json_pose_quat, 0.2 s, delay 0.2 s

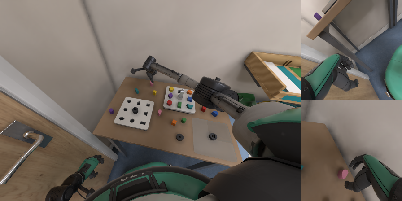R 677 -208 863, -3 -26 -97, 99 -12 0, 47, tips 15 16 125, 24 78 125, 6 78 126, -10 40 66, -21 39 59. L 245 238 644, 0 1 -100, -88 47 1, 40, tips 15 -19 125, 21 -74 125, 4 -74 125, -12 -75 122, -27 -77 109. Base. Camera 105 -22 1352, 60 -19 -78, -28 -96 2
{"right": {"position": [0.677, -0.208, 0.863], "rotation": [0.087, 0.742, 0.657, -0.099], "gripper": 0.047, "thumb": [0.015, 0.016, 0.125], "index": [0.024, 0.078, 0.125], "middle": [0.006, 0.078, 0.126], "ring": [-0.010, 0.040, 0.066], "little": [-0.021, 0.039, 0.059]}, "left": {"position": [0.245, 0.238, 0.644], "rotation": [0.001, -0.514, 0.858, 0.005], "gripper": 0.040, "thumb": [0.015, -0.019, 0.125], "index": [0.021, -0.074, 0.125], "middle": [0.004, -0.074, 0.125], "ring": [-0.012, -0.075, 0.122], "little": [-0.027, -0.077, 0.109]}, "base": [0.000, 0.000, 0.000]}

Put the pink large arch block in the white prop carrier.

{"right": {"position": [0.680, -0.207, 0.840], "gripper": 0.051, "thumb": [0.015, 0.014, 0.125], "index": [0.024, 0.080, 0.125], "middle": [0.006, 0.080, 0.126], "ring": [-0.010, 0.040, 0.065]}, "left": {"thumb": [0.015, -0.019, 0.124], "index": [0.021, -0.075, 0.125], "middle": [0.004, -0.075, 0.125]}}
